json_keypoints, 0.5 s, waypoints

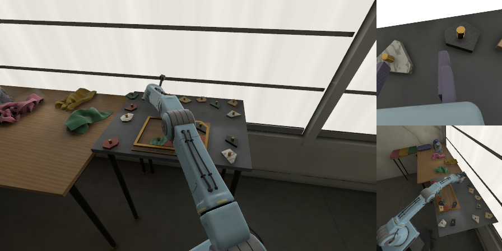R 919 -141 895, 73 -44 -51, -52 -86 0, 72. Base. Head -27 40. Camera 16 146 1445, 68 -35 -64, -45 -89 0
{"arm": {"points": [831.0, -87.3, 957.1, 942.8, -101.2, 895.3, 895.4, -180.0, 895.6]}, "base": [0.0, 0.0, 0.000], "head": [-0.470, 0.698]}

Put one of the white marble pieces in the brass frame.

{"arm": {"points": [838.3, -93.9, 946.1, 952.1, -103.7, 887.2, 908.1, -184.5, 887.4]}}
